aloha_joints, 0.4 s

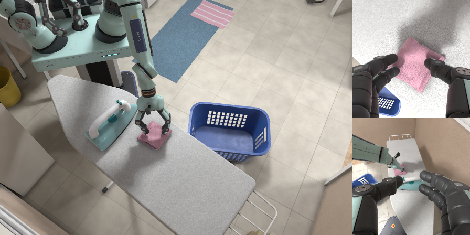R joints -99 -5 -38 117 -68 60 131, 438 38 1341, 70 31 -65, 40 -92 0, 33, tips 0 -28 176, 15 26 178, -15 27 178. L joints -21 37 -32 107 1 15 66, 688 271 941, 43 0 -90, -17 -98 -9, 53, tips 0 39 177, 15 -37 178, -15 -37 178. Torso joints 529. Camera 1287 215 2030, -50 13 -86, 24 97 1
[-0.371, 0.649, -0.560, 1.869, 0.010, 0.259, 1.149, 0.35, 0.000, 0.039, 0.177, 0.015, -0.037, 0.178, -0.015, -0.037, 0.178, -1.725, -0.092, -0.659, 2.044, -1.195, 1.042, 2.288, 0.21, 0.000, -0.028, 0.176, 0.015, 0.026, 0.178, -0.015, 0.027, 0.178, 0.529]

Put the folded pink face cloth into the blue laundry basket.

[-0.323, 0.680, -0.521, 1.879, 0.035, 0.199, 1.145, 0.35, 0.000, 0.039, 0.177, 0.015, -0.037, 0.178, -0.015, -0.037, 0.178, -1.725, -0.092, -0.660, 2.044, -1.195, 1.042, 2.288, 0.22, 0.000, -0.028, 0.176, 0.015, 0.027, 0.178, -0.015, 0.027, 0.178, 0.529]
